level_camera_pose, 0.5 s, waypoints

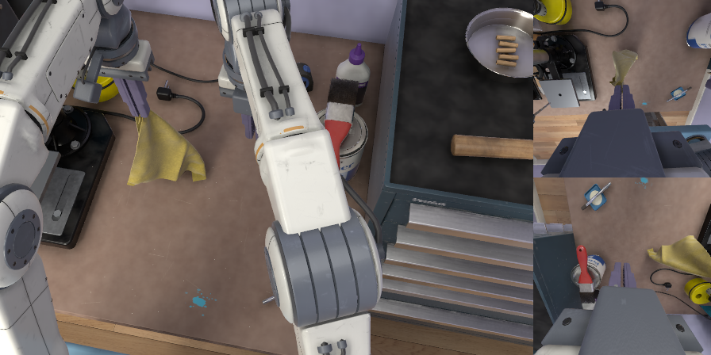R -27 673 415, -1 100 -3, -97 0 24, 4. L -203 660 450, 0 100 0, 99 0 -14, 2. Camera 924, -1 89 45, 100 1 0
R493668354499600497403500524004 L449665362500600500599500486002

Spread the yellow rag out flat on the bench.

R492669351496600491409500541009 L448656359500600500600500505004
